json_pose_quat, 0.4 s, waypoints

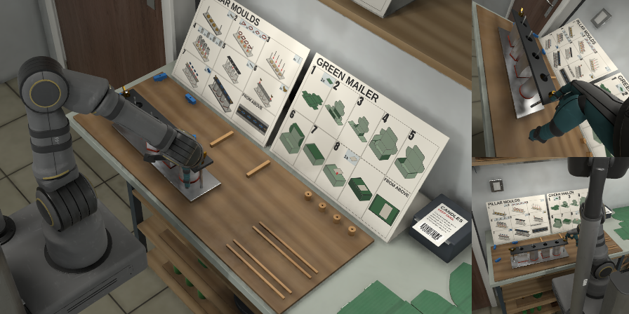R 378 -11 132, 0 0 -100, 84 54 0, 45, tips 13 0 105, 11 78 105, 5 37 62. Base. Camera -308 -939 1349, 47 53 -71, 75 -66 1
{"arm": {"position": [0.378, -0.011, 0.132], "rotation": [0.001, 0.480, 0.877, -0.002], "gripper": 0.045, "thumb": [0.013, 0.000, 0.105], "index": [0.011, 0.078, 0.105], "middle": [0.005, 0.037, 0.062]}, "base": [0.000, 0.000, 0.000]}

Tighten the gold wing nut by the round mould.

{"arm": {"position": [0.382, 0.010, 0.131], "rotation": [-0.001, 0.501, 0.865, -0.002], "gripper": 0.043, "thumb": [0.013, -0.001, 0.105], "index": [0.015, 0.076, 0.106]}}
